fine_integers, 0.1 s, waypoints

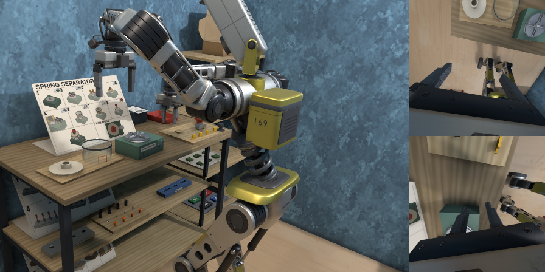R 460 -74 123, 1 0 -100, -92 -38 -1, 39. L 321 326 332, 0 0 -100, 0 -100 0, 110. Base. Camera -536 1004 573, 56 -76 -33, -79 -61 8
46022,-7395,12301,-26075,17406,-74,3926,32070,32604,33188,31401,-12,10,11000,0,0,0

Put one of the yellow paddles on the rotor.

44198,-15111,11796,-23619,20694,21,3526,32134,32556,33175,31410,-13,3,11000,20,-2,0
